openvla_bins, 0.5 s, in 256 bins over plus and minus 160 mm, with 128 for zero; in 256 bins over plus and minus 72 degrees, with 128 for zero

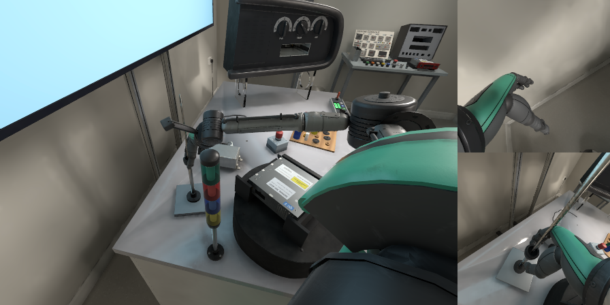R -127 23 660, -32 76 56, -14 -62 77, 41, tips 15 19 124, 24 75 125, 6 75 125, -10 40 65, -21 39 59. L -509 318 325, -2 78 63, 97 16 -17, 96, tips 15 12 123, 21 -106 124, 4 -106 125, -13 -107 122, -28 -104 102. Base. Head -42 38. Camera 1412, 2 -77 -64

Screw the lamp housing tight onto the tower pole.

129 127 130 129 76 85 109 128 128 128 128 128 128 128 128 129 128 128 128 128 128 128 128 128 128 128 128 128 255 128 128 128 128 128 128 128 128 128 128 128 128 128 128 128 128 128 128 128 128
